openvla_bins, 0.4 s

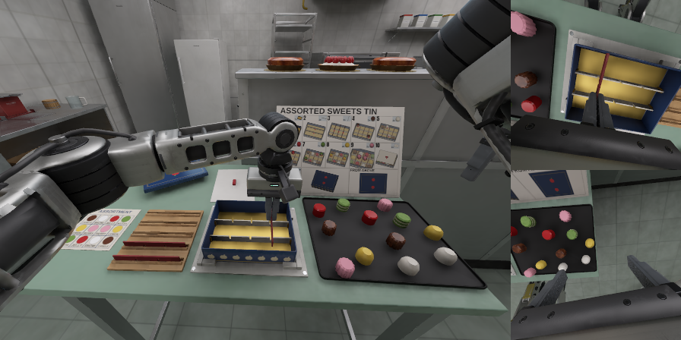R 488 4 364, 0 84 54, 99 -6 9, 110. L 39 108 437, 0 85 53, -100 -2 3, 2. Base. Camera 1269, 0 -84 -54

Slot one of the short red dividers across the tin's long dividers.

128 128 128 128 128 128 255 129 133 130 128 128 128 0 128 128 128
